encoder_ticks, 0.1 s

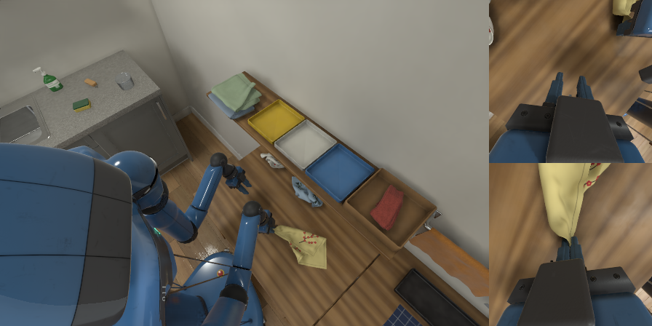R joints -53 19 81 -20 -99 87, 424 115 20, 28 -20 -94, -60 -80 -1, 6. L joints 38 -5 122 32 -109 -70, 399 323 93, 35 -36 -86, -70 -71 0, 30. Torso joints 659. Base. Camera 260 -185 1138, 15 52 -84, 91 -41 -9
1445,2260,2974,1819,920,3033,6,2479,1987,3433,2411,805,1253,30,659,0,0,2048

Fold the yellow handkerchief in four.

1445,2260,2975,1819,920,3033,3,2479,1987,3433,2411,805,1253,30,659,0,0,2048
